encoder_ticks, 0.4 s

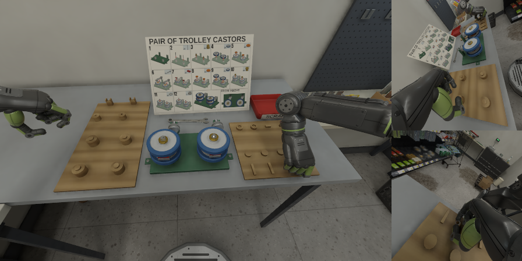R joints 92 50 -109 95 106 -106 -142, 375 -324 -2, 2 -12 -99, -99 -14 0, 3, tips 18 33 106, 18 58 108, 7 44 67, -10 41 60, -22 40 54. L joints 71 89 -55 107 117 -74 -38, 388 369 167, 1 0 -100, -56 83 -1, 13, tips 18 -27 106, 17 -67 107, 6 -44 75, -10 -40 66, -22 -39 59. Torso joints 381. Base. Head 0 48. Camera 100 1 490, 67 0 -74, 0 -100 0
3093,2618,804,3124,3257,844,433,3,18,33,106,18,58,108,7,44,67,-10,41,60,-22,40,54,2854,3062,1420,3269,3376,1202,1619,13,18,-27,106,17,-67,107,6,-44,75,-10,-40,66,-22,-39,59,381,0,0,2048,2049,2595

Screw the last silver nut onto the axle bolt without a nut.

3146,2570,706,3192,3185,847,485,0,18,35,106,18,55,107,7,44,68,-10,41,60,-22,40,55,2857,3062,1420,3269,3376,1200,1620,13,18,-27,106,17,-67,107,6,-44,75,-10,-40,65,-22,-39,60,380,0,0,2048,2051,2594
